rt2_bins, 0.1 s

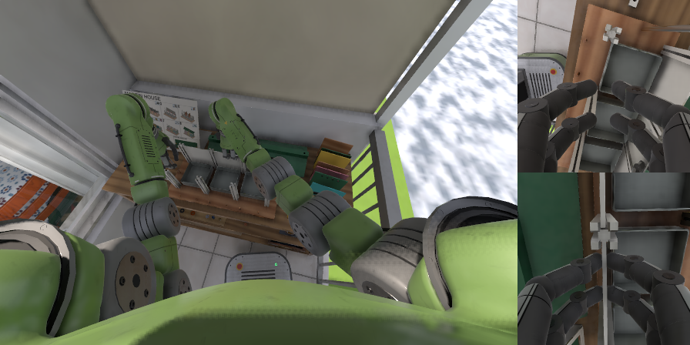R 591 94 168, -1 -2 -100, -97 25 0, 0, tips 18 -6 146, 18 9 146, -18 8 145, -18 -7 146. L 498 328 263, 0 0 -100, 100 -2 0, 13, tips 19 14 147, 18 -14 147, -18 -15 147, -18 15 146. Base. Camera 101 -1 833, 50 -3 -86, -5 -100 0

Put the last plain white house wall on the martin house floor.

0 128 128 128 128 128 128 252 128 128 128 128 128 128 128 128 128 128 127 128 128 128 128 128 128 128 229 128 128 128 128 128 128 128 128 128 128 128 128 128 128 128
